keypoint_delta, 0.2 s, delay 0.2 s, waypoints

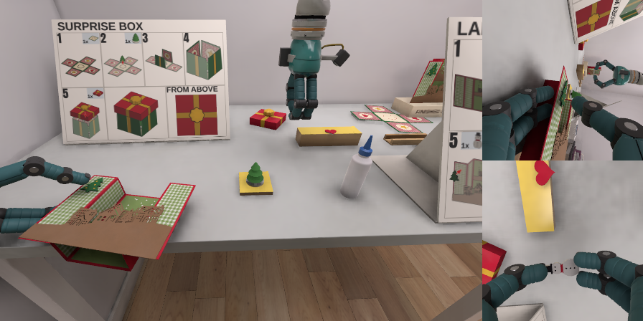R 119 170 431, 0 100 0, 3 0 -100, 27, tips 0 -24 130, 12 19 131, -12 22 131. L -250 212 233, 79 26 56, 22 -97 15, 20, tips 0 19 146, 12 -18 146, -12 -18 147. Base. Head -24 34. Camera 258, 0 56 83, 100 0 0

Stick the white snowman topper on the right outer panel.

R445490473501499485500499514t500503500i500499499m500497498 L498499469481496527481504523t500500500i500500501m500500500 B499500500
